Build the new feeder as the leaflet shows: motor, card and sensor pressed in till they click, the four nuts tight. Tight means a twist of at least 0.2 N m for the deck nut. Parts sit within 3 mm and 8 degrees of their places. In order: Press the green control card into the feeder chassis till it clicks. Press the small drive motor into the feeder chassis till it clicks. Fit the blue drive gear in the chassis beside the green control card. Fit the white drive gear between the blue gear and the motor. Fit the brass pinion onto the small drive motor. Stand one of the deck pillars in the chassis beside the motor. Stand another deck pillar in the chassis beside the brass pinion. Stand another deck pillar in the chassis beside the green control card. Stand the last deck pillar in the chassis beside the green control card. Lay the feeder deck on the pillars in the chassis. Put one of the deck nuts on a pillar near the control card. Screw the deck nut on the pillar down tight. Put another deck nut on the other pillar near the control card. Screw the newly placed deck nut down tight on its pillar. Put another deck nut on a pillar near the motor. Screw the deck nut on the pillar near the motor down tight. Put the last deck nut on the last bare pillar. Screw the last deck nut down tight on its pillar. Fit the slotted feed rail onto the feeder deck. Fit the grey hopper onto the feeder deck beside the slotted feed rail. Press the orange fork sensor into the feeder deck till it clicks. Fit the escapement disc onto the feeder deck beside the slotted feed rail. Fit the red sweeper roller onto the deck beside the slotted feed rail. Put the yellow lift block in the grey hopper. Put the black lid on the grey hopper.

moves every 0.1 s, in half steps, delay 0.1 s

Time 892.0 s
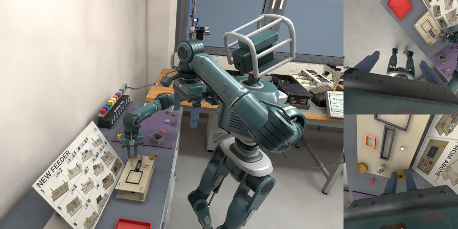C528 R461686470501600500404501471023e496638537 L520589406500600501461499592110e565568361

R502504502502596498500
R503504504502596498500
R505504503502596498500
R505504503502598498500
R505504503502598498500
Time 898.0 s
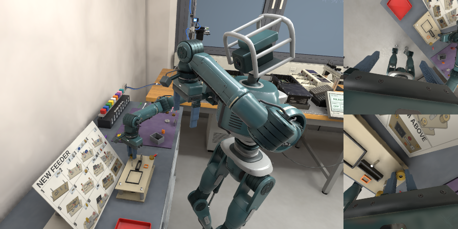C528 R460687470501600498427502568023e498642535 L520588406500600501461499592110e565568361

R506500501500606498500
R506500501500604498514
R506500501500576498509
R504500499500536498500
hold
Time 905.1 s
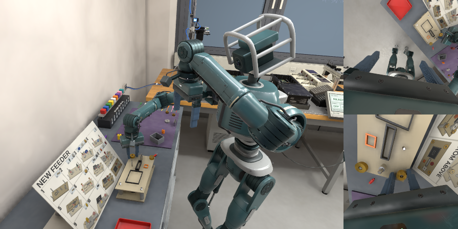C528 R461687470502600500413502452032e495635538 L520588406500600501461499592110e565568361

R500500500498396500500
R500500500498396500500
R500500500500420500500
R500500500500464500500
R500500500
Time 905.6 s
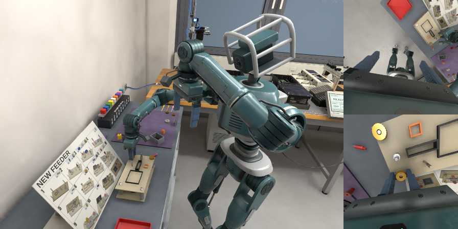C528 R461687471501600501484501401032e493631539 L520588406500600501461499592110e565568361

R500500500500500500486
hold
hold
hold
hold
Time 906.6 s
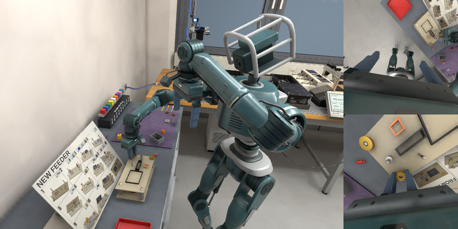C528 R461687470501600500439501420023e494632538 L520588406500600501461499592110e565568361

R500500502502606498500
R502500502500604498500
R502500502500606500500
R503500504502604500500
R503500504502604498500
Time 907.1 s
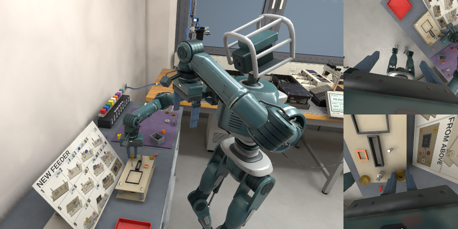C528 R460687470501600499400501507023e496637537 L520589406500600501461499592110e565568361

R505500503502604498500
R505500503502606498500
R507500503502606498500e513524491
R507500503502604498500
R506500501502604498500
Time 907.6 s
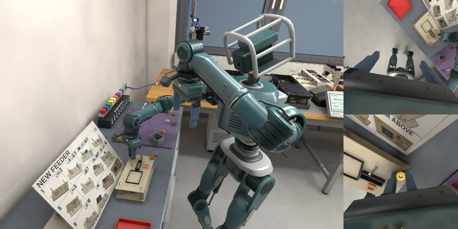C528 R459687470500600498449502586023e498641536 L520589406500600501461499592110e565568361

R506500501500606498514
R506500501500578498509
R504500499500536498500
hold
hold
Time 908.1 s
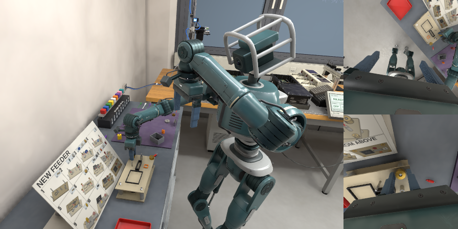C528 R460687471500600498513502599032e500645534 L520588406500600501461499592110e565568361

R500500500500472500500
R500500500500430500500
R498500500500404500500
R500498500500394500500
R500498500500396500500e493486507
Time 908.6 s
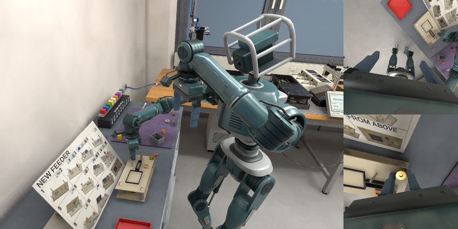C528 R460687470501600498460502592032e498643535 L520588406500600501461499592110e565568361

R500500500498396500500
R500500500498396500500
R500500500500394502500
R500500500500394502500
R500498500500394500500
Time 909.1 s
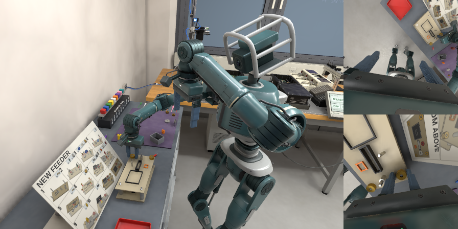C528 R461687470501600500402501518032e496638537 L520588406500600501461499592110e565568361

R500498500500396500500
R500500500498396500500
R500500500498394500500
R500500500500394500500
R500500498500394500500
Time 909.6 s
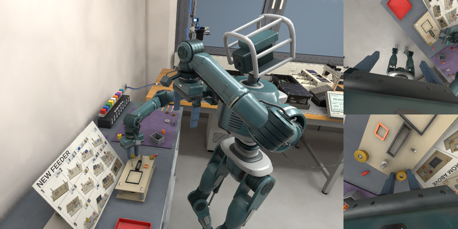C528 R461687471501600500430501429032e494633539 L520588406500600501461499592110e565568361

R500500500500394500500
R500500500500422500500
R500500500500464500500
hold
R500500502500500500486
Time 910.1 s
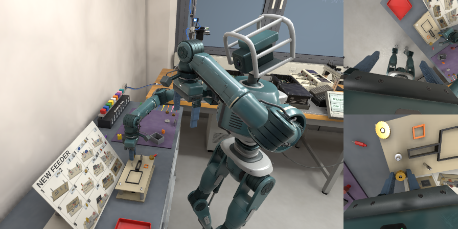C528 R462687471500600501488501401032e493630539 L520588406500600501461499592110e565568361

hold
R500500500
hold
hold
R500500500500528500500e504510497
R500500500500570500500
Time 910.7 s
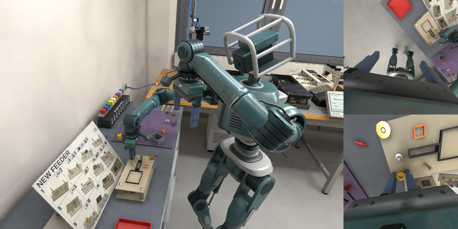C528 R462687471500600501488501401024e493630539 L520588406500600501461499592110e565568361

R500500500500596500500
R500500500502604500500
R500500502502606498500
R500500502500606498500
R502502502500604500500
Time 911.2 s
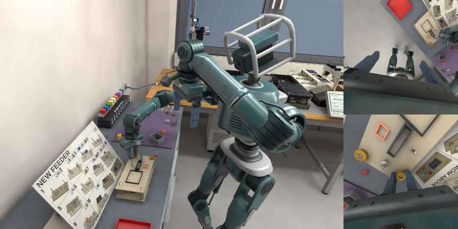C528 R461687470501600500419501442024e494634538 L520589406500600501461499592110e565568361

R503502504502606500500
R503502504502606498500
R503502504502606498500e509522494
R505502503502606498500e511524494
R505502503502606498500e511522494
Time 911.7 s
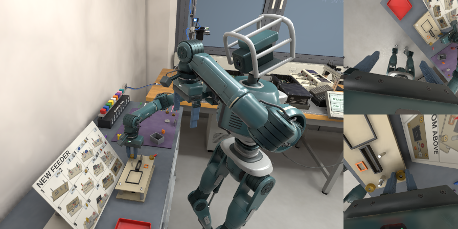C528 R460687470501600499406502535024e496638537 L520589406500600501460499592110e565568361

R504502501502606498500
R504502499500604498500
R504502499500604500500
R504502499500604498500
R504502499500578498500
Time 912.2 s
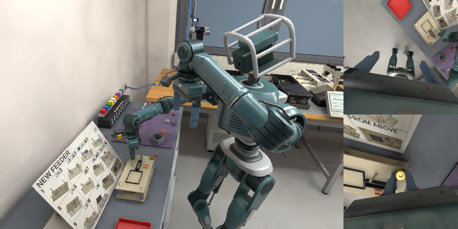C528 R459687470500600498477502597023e499643535 L520589406500600501461499592110e565568361

R504502499500538498500
hold
hold
R504502499500498500514
R504502499500498500509
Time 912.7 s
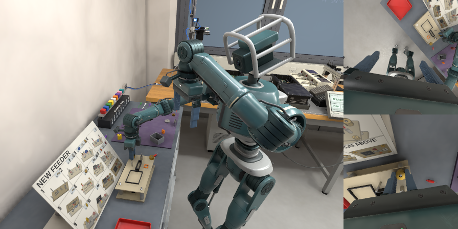C528 R459687471500600498513502599023e500645534 L520588406500600501461499592110e565568361

R500500500
hold
R500500500500490498500
R500500500500452500500
R500500500500414500500
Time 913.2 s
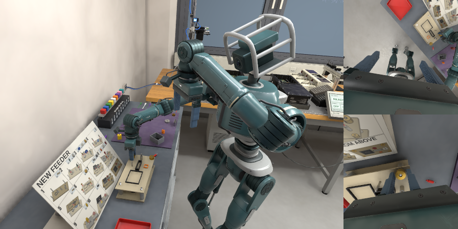C528 R460688471500600498510502599032e500645534 L520588406500600501461499592110e565568361

R500498500500396500500
R500500500500396500500e493486505
R500500500498394500500
R500500500498396500500
R500498500498394500500
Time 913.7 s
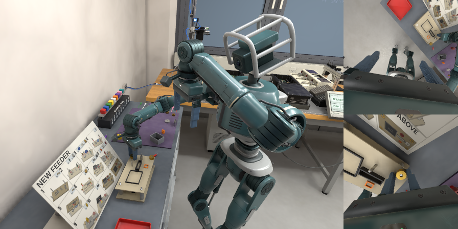C528 R460688470502600499429502570032e497640536 L520588406500600501461499592110e565568361

R500500500500396500500
R500500500500394502500
R500500500500394500500
R500498500498394500500
R500500500498394500500
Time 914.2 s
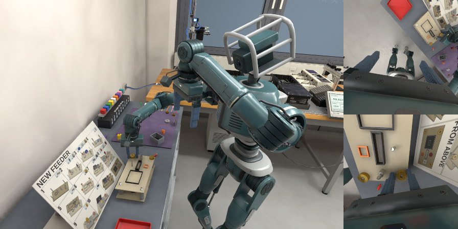C528 R461687470502600500402502479032e495635538 L520588406500600501461499592110e565568361

R500500500500394500500
R500500500500394500500
R500500500500396500500
R500500500500406500500
R498500500500442500500
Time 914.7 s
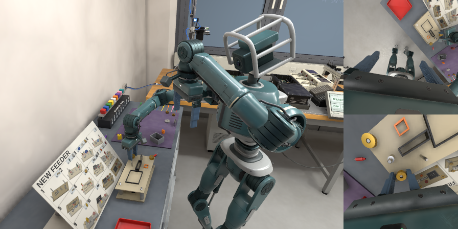C528 R462687471501600501462501407032e493631539 L520588406500600501461499592110e565568361

R500500500500480500500
hold
R500500500500500500486
hold
hold
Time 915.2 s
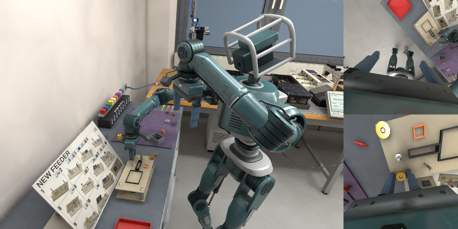C528 R462687471501600501488501401027e493630539 L520588406500600501461499592110e565568361

hold
R500500500500510500500
R500500500500548500500e506512499
R500500500500586500500e508518498
R500500500500602500500
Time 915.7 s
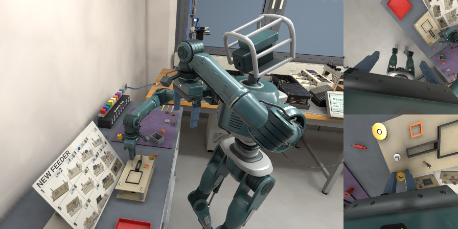C528 R462687471501600501473501404023e494631539 L520588406500600501461499592110e565568361

R500500500500604500500
R500500502500606500500
R500500502500606500500
R500500502502606498500
R502500502502606498500
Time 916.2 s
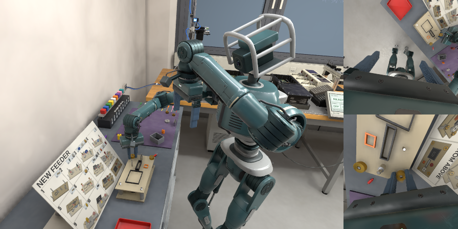C528 R461687470501600500405501468023e495635538 L520589406500600501460499592110e565568361

R503500504500606500500
R503500504500606500500
R505500503502604498500e509522492
R505500503502604498500e510524490
R507500503502606498500
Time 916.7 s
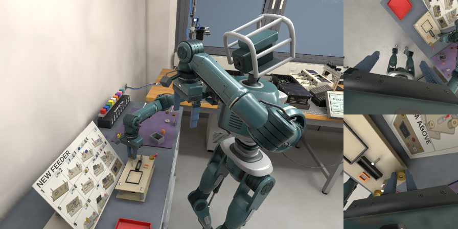C528 R460687470501600498420502560023e497639536 L520589406500600501460499592110e565568361

R507500503502606498500
R506500501500604498500
R508500500499596496515
R508500500499558496509
hold
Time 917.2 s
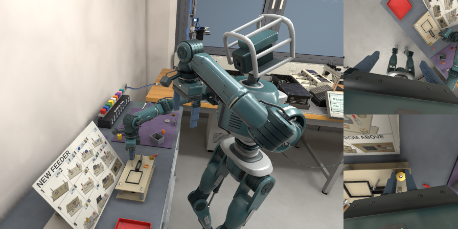C528 R459688471499600498496502600023e499644534 L520589406500600501461499592110e565568361

hold
R500500498500490500500
R500500500500452500500
R500500500500414500500
R498498500500398500500
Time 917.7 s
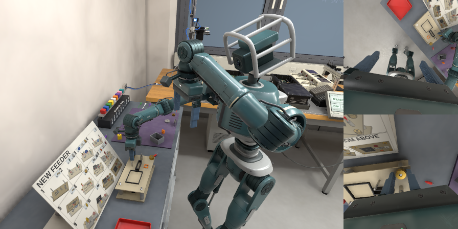C528 R460688470500600498505502600032e499644535 L520589406500600501461499592110e565568361

R500500500500394500500
R500500500498394500500e493486507
R500500500498396500500e495488505
R500500500498396502500e493486505
R500500500500396502500
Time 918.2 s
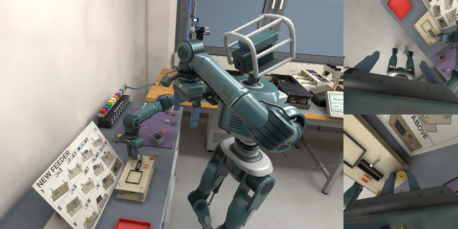C528 R461688470502600499416502554032e497639536 L520588406500600501461499592110e565568361

R500498500500396500500
R500498500500396500500
R500500500500394500500
R500502500500396500500
R498500500500394500500
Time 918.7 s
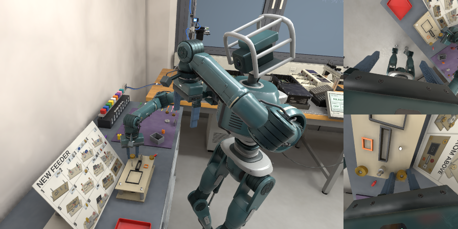C528 R461687470501600500405501470032e495635538 L520588406500600501461499592110e565568361

R498500500500394500500
R500498500500394500500
R500500500500406500500
R500500500498442500500
R500500500500480498500
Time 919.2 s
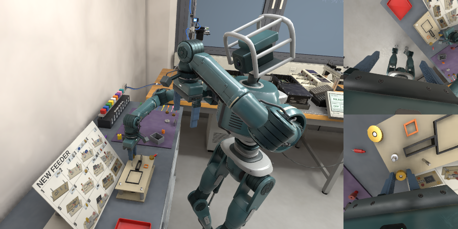C528 R461687471500600501479501402032e493630539 L520588406500600501461499592110e565568361

hold
R500500500500500500486
hold
hold
hold
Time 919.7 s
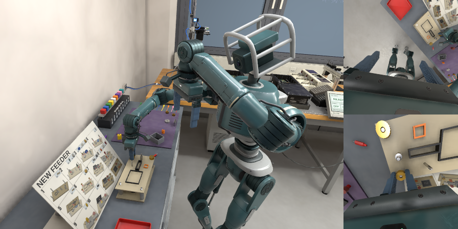C528 R461687471501600501488501401024e493630539 L520588406500600501461499592110e565568361

R500500500500510500500
R500500500500548500500
R500500500500586500500
R500500500500602500500e507520497
R500500500502604500500
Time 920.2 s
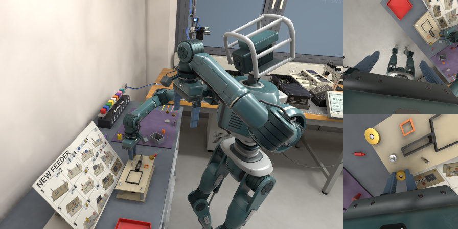C528 R461687471501600501456501410023e494631539 L520588406500600501461499592110e565568361

R500500502502606500500
R502500502500606500500
R502500502500606498500
R502500502500606498500
R502500502500604498500
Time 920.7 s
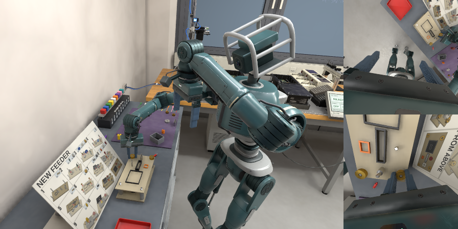C528 R461687470501600500403501477023e495636538 L520589406500600501461499592110e565568361

R504500501502606500500
R504500501502604498500
R504500501500606498500e511524492
R504500501500606498500
R504500501500606498500
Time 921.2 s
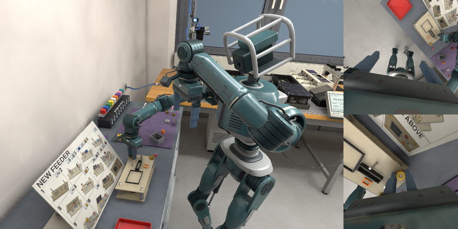C528 R460688470501600498433502575023e497640536 L520589406500600501461499592110e565568361

R504500499502606498500
R504500499502596498500
R504500499500558498500
hold
hold
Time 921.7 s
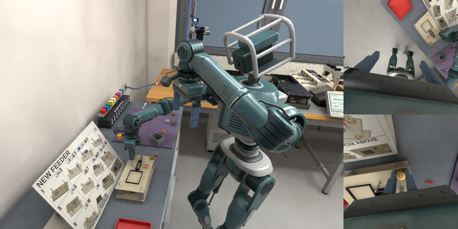C528 R459688471500600498512502599023e499645534 L520588406500600501461499592110e565568361

R500500500500500500500
hold
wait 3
R500500500500500500514
R500500500500500500509
hold
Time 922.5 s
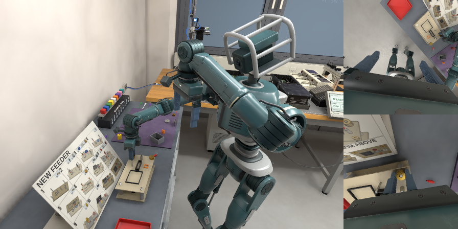C528 R459688471500600498513502599027e499645534 L520588406500600501461499592110e565568361

hold
R502500500500478500500
R504500499500438500500
R504500499500408500500
R504500499500396500500
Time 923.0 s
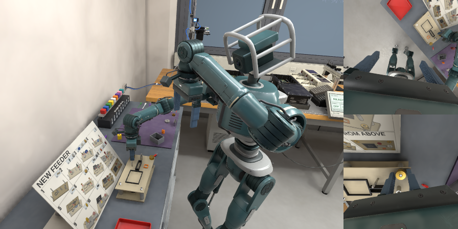C528 R460688470500600498483502599032e499643535 L520588406500600501461499592110e565568361

R502500500500394500500
R500500500500394500500
R500500500498394500500
R500500502500394500500
R500500500500396500500
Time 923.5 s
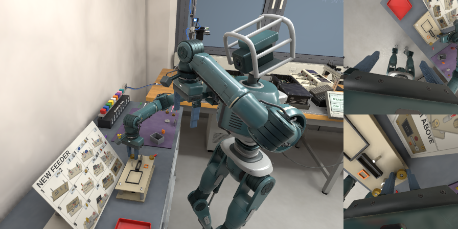C528 R461688470501600499409502541032e496638537 L520588406500600501461499592110e565568361

R500500500500394500500
R500500500500396500500e496492503
R500500500500396500500
R500500500500396500500
R498498500498396500500
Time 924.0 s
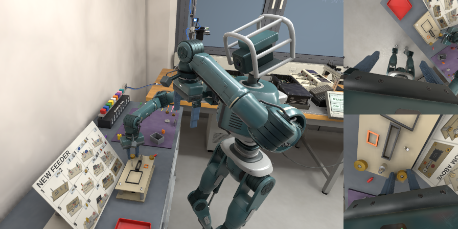C528 R462688470501600501415502447032e495634538 L520588406500600501461499592110e565568361

R500500500498394500500
R500500500500394500500
R500500500500416500500
R500500500500456500500
hold
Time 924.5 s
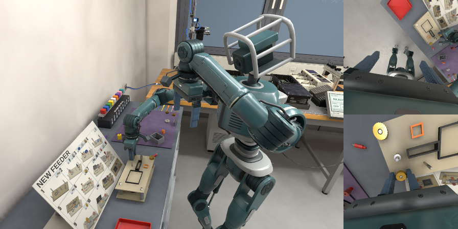C528 R462688471500600501486501401032e493631539 L520588406500600501461499592110e565568361

hold
R500500500500500500486
hold
hold
hold
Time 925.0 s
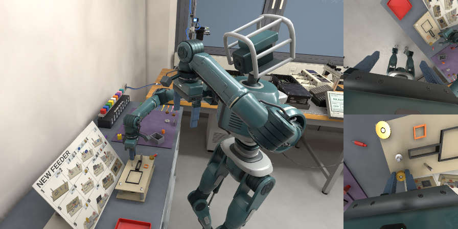C528 R462688471500600501488501401023e493630539 L520588406500600501461499592110e565568361

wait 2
R500500500500540500500
R500500500500578500500
R500500500500592500500
R500500500502592498500
R500500502502594498500
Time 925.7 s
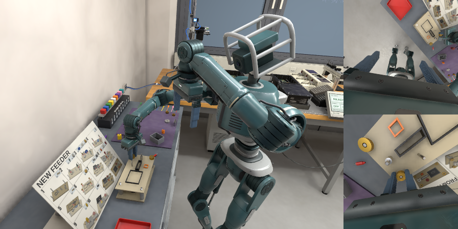C528 R462688470501600500439501421023e494632539 L520589406500600501461499592110e565568361

R500500502500594500500
R501500504500594500500
R503500504502592500500e509518496
R503500504502594498500e509520494
R505500503502594498500
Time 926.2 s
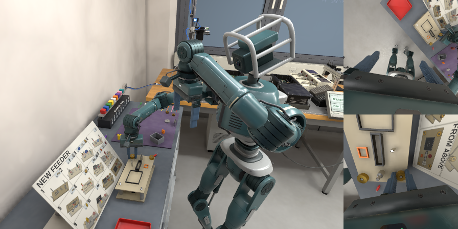C528 R461688469501600499400501496023e495635538 L520588406500600501461499592110e565568361

R505500505502594498500
R507500505502592498500
R507500505502594498500
R509500504502594498500
R509500502501594496500
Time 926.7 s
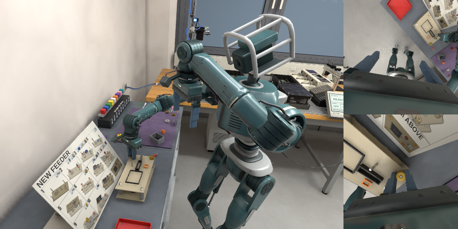C528 R459688470500600498433502575023e497639537 L520589406500600501461499592110e565568361

R509500502501592496500
R509500502501594496500
R511500502500588498500e513524491
R510500500500556498500
hold
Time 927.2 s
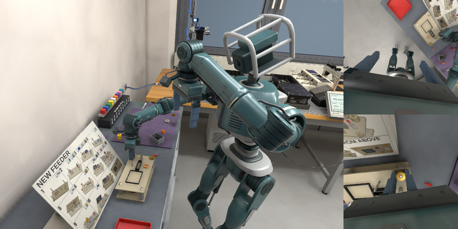C528 R459688471499600498509502600023e499644535 L520589406500600501461499592110e565568361

hold
hold
R502498500500500500500
hold
hold
hold
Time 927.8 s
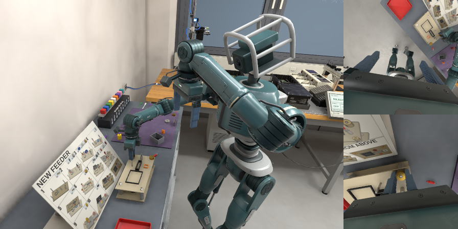C528 R459688471498600498513502599023e500645535 L520589406500600501461499592110e565568361

R500500500500500500500
hold
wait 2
R500500500500500500515
R500500500500500500509
hold
